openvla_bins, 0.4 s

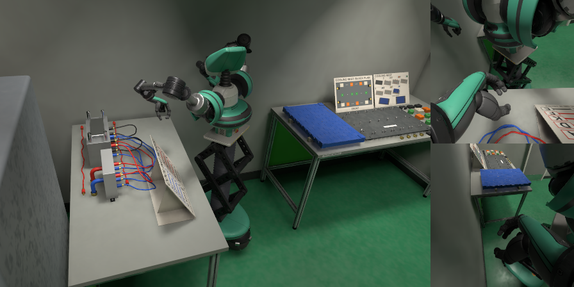R -6 -414 2309, -8 44 89, 95 29 -6, 29, tips 15 25 124, 24 69 125, 6 68 125, -10 40 66, -21 39 59. L -301 -153 1881, 13 96 23, -75 25 -62, 29, tips 15 -25 124, 24 -69 125, 7 -68 125, -10 -40 66, -21 -39 60. Base. Camera 2093, 8 -82 -56

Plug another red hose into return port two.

128 128 128 128 128 128 76 128 128 128 128 128 128 128 128 128 128 128 128 128 128 128 128 128 128 128 128 128 78 128 128 128 128 128 128 128 128 128 128 128 128 128 128 128 164 130 81
